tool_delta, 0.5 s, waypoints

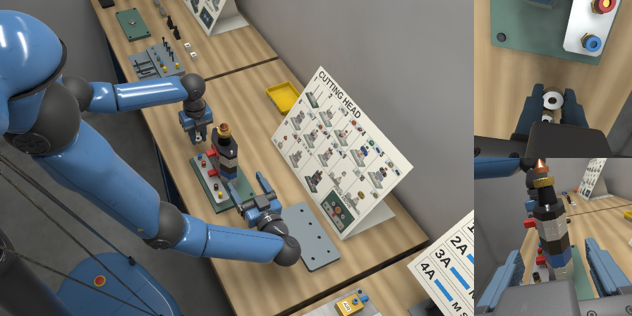R 24 960 665, -43 1 90, 90 0 43, 76. L -124 1055 908, 0 100 0, -90 0 -43, 25. Base. Camera 1105, 0 79 62, 100 0 0

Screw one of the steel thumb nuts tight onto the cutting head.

R500500500500500500500 L542492376498500465476 B500500500
